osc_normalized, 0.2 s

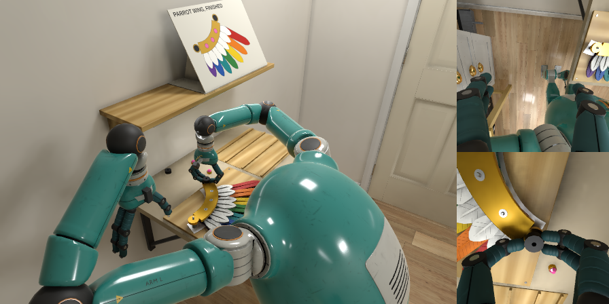R 454 -124 47, 1 2 -100, 97 23 1, 23, tips 0 -20 130, 12 20 131, -12 20 131. L 299 289 235, 0 0 -100, 0 -100 0, 126, tips 0 75 145, 12 -74 147, -12 -74 147. Base. Camera -172 605 774, 50 -69 -53, -82 -58 -2

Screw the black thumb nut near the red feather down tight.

[0.000, 0.000, 0.000, 0.000, 0.000, 0.000, 0.73, 0.000, -0.003, 0.000, 0.000, -0.006, -0.002, 0.000, -0.028, -0.001, 0.000, 0.000, 0.000, 0.000, 0.000, 0.000, -1.00, 0.000, 0.000, 0.000, 0.000, 0.000, 0.000, 0.000, 0.000, 0.000, 0.000, 0.000, 0.000]
